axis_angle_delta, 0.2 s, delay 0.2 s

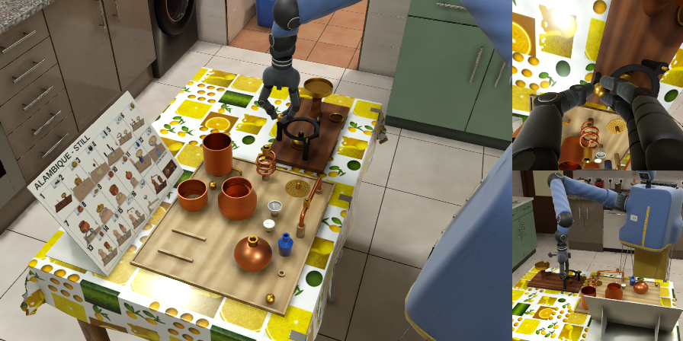R 823 -170 121, 0 0 -100, -82 -58 0, 9, tips 0 -17 176, 15 13 178, -15 15 178. Base. Camera -27 792 1046, 52 -53 -67, -71 -71 0

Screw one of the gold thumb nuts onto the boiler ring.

position: 0.0 0.0 -0.3; rotation: -0.92 0.37 -0.11 0.1; gripper: 0.0; thumb: 0.0 1.0 -0.4; index: 0.0 -0.7 -0.2; middle: 0.0 -1.0 -0.4
